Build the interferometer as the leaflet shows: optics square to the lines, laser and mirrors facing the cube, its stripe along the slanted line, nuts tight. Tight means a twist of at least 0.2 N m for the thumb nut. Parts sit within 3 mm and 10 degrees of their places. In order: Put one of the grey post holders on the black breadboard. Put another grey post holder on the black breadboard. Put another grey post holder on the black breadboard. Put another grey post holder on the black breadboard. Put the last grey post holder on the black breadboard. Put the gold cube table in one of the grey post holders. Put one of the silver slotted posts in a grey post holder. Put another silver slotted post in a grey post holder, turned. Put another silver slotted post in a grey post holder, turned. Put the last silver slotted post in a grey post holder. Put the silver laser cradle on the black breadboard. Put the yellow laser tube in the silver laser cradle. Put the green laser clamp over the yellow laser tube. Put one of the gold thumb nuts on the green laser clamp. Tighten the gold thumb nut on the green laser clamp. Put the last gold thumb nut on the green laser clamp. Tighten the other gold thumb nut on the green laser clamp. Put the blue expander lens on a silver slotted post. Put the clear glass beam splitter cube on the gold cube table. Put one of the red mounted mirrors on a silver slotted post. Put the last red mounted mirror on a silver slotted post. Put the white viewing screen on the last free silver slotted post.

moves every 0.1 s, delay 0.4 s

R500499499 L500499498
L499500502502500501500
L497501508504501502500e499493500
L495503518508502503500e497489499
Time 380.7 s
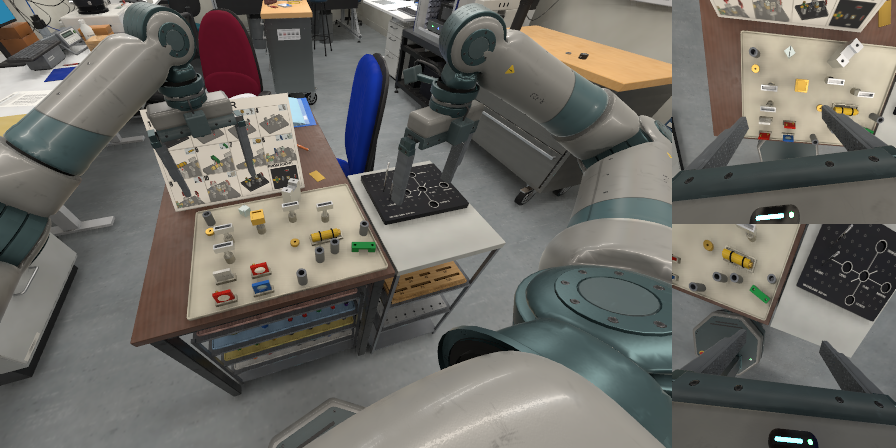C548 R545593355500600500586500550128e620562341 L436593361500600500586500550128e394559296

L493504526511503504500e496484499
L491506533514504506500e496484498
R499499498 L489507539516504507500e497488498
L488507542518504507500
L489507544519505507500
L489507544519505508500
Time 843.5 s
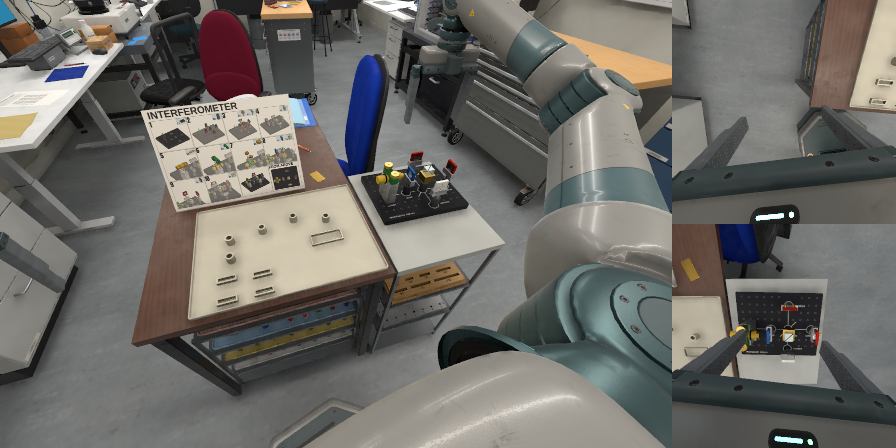C548 R566589427500600500599500514128e603549354 L364604296500600500587500550128e339557217

hold
hold
hold
hold
hold
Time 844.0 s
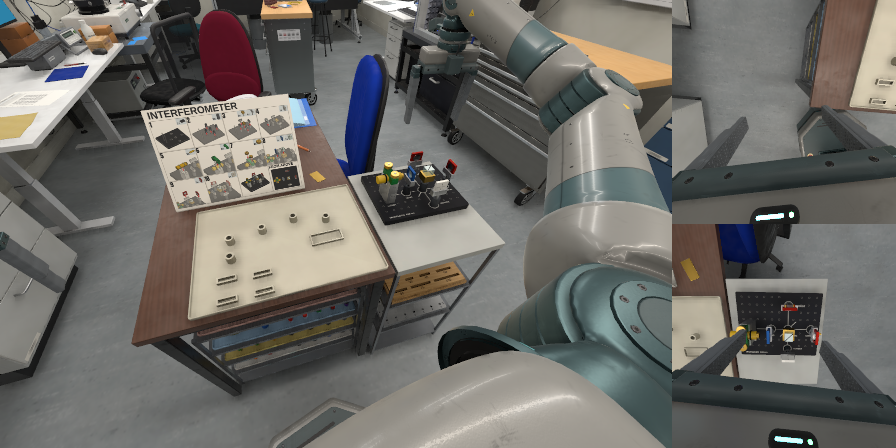C548 R566589427500600500599500514128e603549354 L364604296500600500587500550128e339557217

done
